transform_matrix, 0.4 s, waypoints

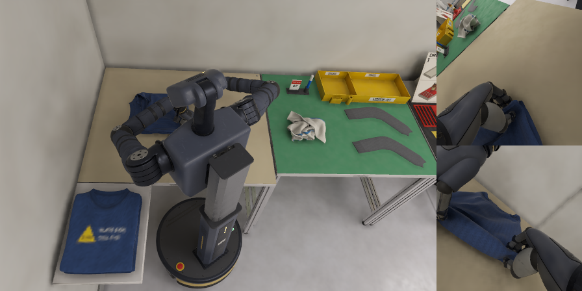R 535 -252 17, 20 28 -94, 54 77 35, 5, tips 15 40 122, 21 60 125, 4 60 125, -13 57 122, -28 58 109. L 374 -141 18, 15 22 -96, 55 79 27, 6, tips 15 -40 122, 21 -61 125, 4 -61 125, -13 -58 122, -28 -58 109. Base. Camera -466 408 1338, 41 -39 -82, -60 -80 9
right matrix: -0.819 0.537 0.202 0.535 0.573 0.769 0.282 -0.252 -0.004 0.346 -0.938 0.017; gripper: 0.005; thumb: 0.015 0.040 0.122; index: 0.021 0.060 0.125; middle: 0.004 0.060 0.125; ring: -0.013 0.057 0.122; little: -0.028 0.058 0.109
left matrix: -0.823 0.547 0.152 0.374 0.568 0.794 0.218 -0.141 -0.002 0.266 -0.964 0.018; gripper: 0.006; thumb: 0.015 -0.040 0.122; index: 0.021 -0.061 0.125; middle: 0.004 -0.061 0.125; ring: -0.013 -0.058 0.122; little: -0.028 -0.058 0.109
base: 0.000 0.000 0.000

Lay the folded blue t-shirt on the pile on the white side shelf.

right matrix: -0.817 0.544 0.190 0.536 0.576 0.772 0.268 -0.249 -0.001 0.329 -0.944 0.017; gripper: 0.000; thumb: 0.017 0.055 0.116; index: 0.021 0.050 0.122; middle: 0.004 0.055 0.123; ring: -0.012 0.055 0.122
left matrix: -0.820 0.552 0.152 0.376 0.573 0.791 0.214 -0.140 -0.002 0.263 -0.965 0.019; gripper: 0.000; thumb: 0.017 -0.054 0.117; index: 0.020 -0.050 0.122; middle: 0.004 -0.057 0.123; ring: -0.013 -0.056 0.122; little: -0.027 -0.058 0.109
